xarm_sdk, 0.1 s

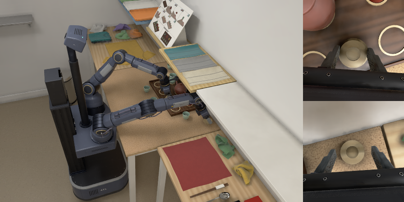R 758 -346 842, 52 -10 -85, -17 -98 0, 76. L 601 -60 840, 32 -12 -94, -34 -94 0, 59. Base. Camera -40 -1308 1993, 28 70 -65, 94 -34 3
right.set_servo_cartesian([758.0, -346.0, 841.6, 179.7, -32.1, -9.8])
right.set_gripper_position(590)
left.set_servo_cartesian([600.7, -60.4, 839.8, 179.9, -20.0, -19.8])
left.set_gripper_position(454)
base.move(0.0, 0.0, 0.0)

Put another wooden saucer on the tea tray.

right.set_servo_cartesian([761.3, -347.4, 831.3, 179.7, -32.1, -9.8])
left.set_servo_cartesian([600.1, -61.6, 838.1, 180.0, -19.9, -19.8])
left.set_gripper_position(415)
